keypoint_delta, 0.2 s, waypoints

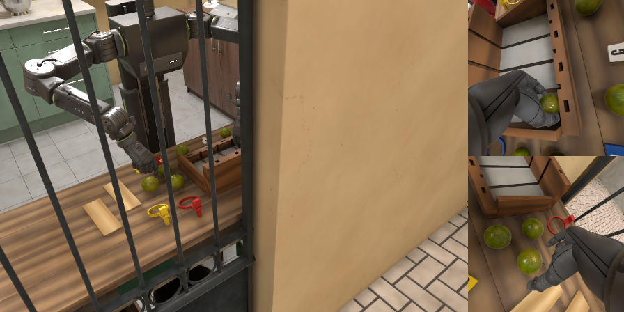R -315 754 1001, -14 98 12, 90 18 -40, 49, tips 13 -3 104, 12 81 105, 5 37 62, -8 34 55, -18 33 49. L 5 799 1240, 14 94 32, 38 -35 86, 22, tips 13 -15 104, 14 -63 106, 5 -36 59, -8 -34 53, -18 -33 48. Base. Camera 841, -2 57 82, 100 3 0

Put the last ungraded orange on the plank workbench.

R493452507508505492509499491t500500500i500500500m500500500r500500500l500500500 L497484495495505486507494512t500487497i500513497m500500498r500500498l501499498 B500500500
